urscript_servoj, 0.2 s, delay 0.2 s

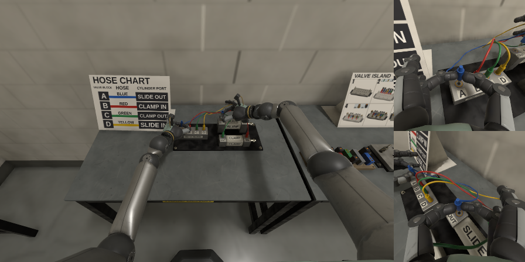R joints 49 23 -29 45 -57 1 108, 774 -153 124, 51 70 -50, 82 -57 2, 6, tips 0 -14 129, 23 78 145, 0 10 131, -23 78 145. L joints 13 -3 -9 83 -12 -28 90, 732 60 95, 86 -33 -38, -36 -93 0, 6, tips 0 14 129, 23 -80 144, 0 -10 131, -23 -78 145. Torso joints 847. Base. Camera 134 -3 721, 66 -2 -75, -3 -100 0
servoj([0.8558, 0.4097, -0.4991, 0.7935, -0.9891, 0.0142, 1.8850]) # right
rq_move(242) # right
set_thumb([0.000, -0.014, 0.129]) # right
set_index([0.023, 0.078, 0.145]) # right
set_middle([0.000, 0.010, 0.131]) # right
set_ring([-0.023, 0.078, 0.145]) # right
servoj([0.2195, -0.0558, -0.1505, 1.4441, -0.2115, -0.4869, 1.5675]) # left
rq_move(242) # left
set_thumb([0.000, 0.014, 0.129]) # left
set_index([0.023, -0.080, 0.144]) # left
set_middle([0.000, -0.010, 0.131]) # left
set_ring([-0.023, -0.078, 0.145]) # left
set_torso([0.847])
set_base([0.000, 0.000, 0.0000])

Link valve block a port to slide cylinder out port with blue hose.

servoj([0.8574, 0.3991, -0.5115, 0.7620, -0.9763, 0.0226, 1.8613]) # right
rq_move(255) # right
set_thumb([0.000, -0.007, 0.124]) # right
set_index([0.023, 0.079, 0.145]) # right
set_middle([0.000, -0.002, 0.124]) # right
set_ring([-0.023, 0.079, 0.145]) # right
servoj([0.2172, -0.0593, -0.1529, 1.4316, -0.1962, -0.4746, 1.5592]) # left
rq_move(255) # left
set_thumb([0.000, 0.006, 0.125]) # left
set_index([0.023, -0.080, 0.145]) # left
set_middle([0.000, 0.003, 0.123]) # left
set_ring([-0.023, -0.079, 0.145]) # left
